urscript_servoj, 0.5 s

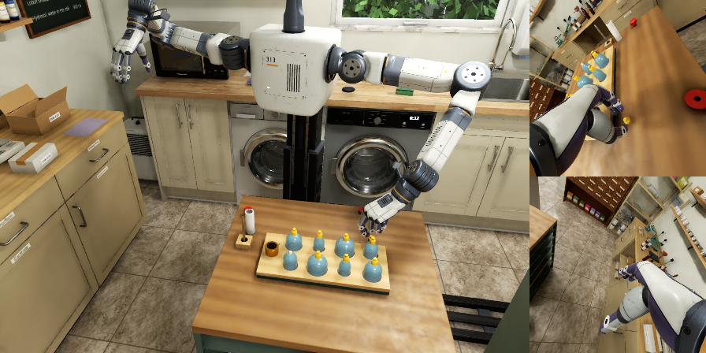R joints 73 101 -37 124 -83 85 -153, 379 -419 433, 0 0 -100, 100 0 0, 96, tips 15 -12 123, 21 106 124, 4 106 125, -13 107 122, -28 104 102. L joints 10 91 -48 107 122 -29 -70, 377 398 45, 0 0 -100, -57 82 0, 27, tips 15 -26 124, 24 -68 126, 6 -68 125, -10 -40 66, -22 -39 59. Torso joints 841. Base. Camera 1286 469 818, -75 -36 -55, -42 91 -2
servoj([1.2712, 1.7633, -0.6401, 2.1588, -1.4435, 1.4800, -2.6739]) # right
rq_move(0) # right
set_thumb([0.015, -0.012, 0.123]) # right
set_index([0.021, 0.106, 0.124]) # right
set_middle([0.004, 0.106, 0.125]) # right
set_ring([-0.013, 0.107, 0.122]) # right
set_little([-0.028, 0.104, 0.102]) # right
servoj([0.1713, 1.5861, -0.8379, 1.8733, 2.1366, -0.5071, -1.2141]) # left
rq_move(183) # left
set_thumb([0.015, -0.026, 0.124]) # left
set_index([0.024, -0.068, 0.126]) # left
set_middle([0.006, -0.068, 0.125]) # left
set_ring([-0.010, -0.040, 0.066]) # left
set_little([-0.022, -0.039, 0.059]) # left
set_torso([0.841])
set_base([0.000, 0.000, 0.0000])

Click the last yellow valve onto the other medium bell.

servoj([1.2712, 1.7617, -0.6388, 2.1591, -1.4442, 1.4817, -2.6725]) # right
servoj([0.1652, 1.5593, -0.8430, 1.8491, 2.1288, -0.5045, -1.2284]) # left
set_ring([-0.010, -0.040, 0.065]) # left
set_little([-0.021, -0.039, 0.059]) # left
set_base([0.000, 0.000, -0.0002])
